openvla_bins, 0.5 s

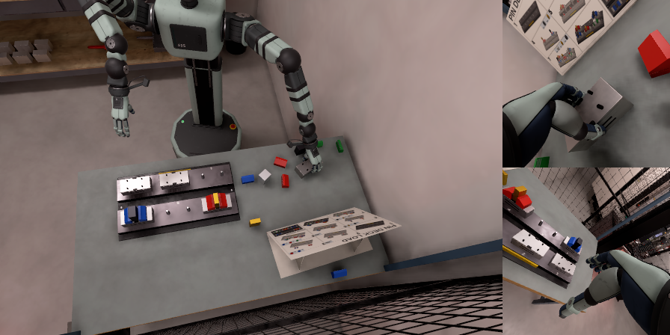R -447 -163 1082, -8 41 91, -7 91 -42, 81, tips 13 -10 103, 18 89 104, 3 90 105, -11 90 102. L 267 -9 1369, -8 42 90, -57 -76 30, 50, tips 12 -8 105, 17 -70 105, 3 -71 105, -11 -71 102. Base. Camera 2129, 8 -41 -91

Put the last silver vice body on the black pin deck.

128 128 128 128 128 128 255 128 128 128 128 128 128 128 128 128 128 128 128 113 115 91 128 130 133 111 127 129 129 128 128 128 128 130 128 128 128 128 128 128 128
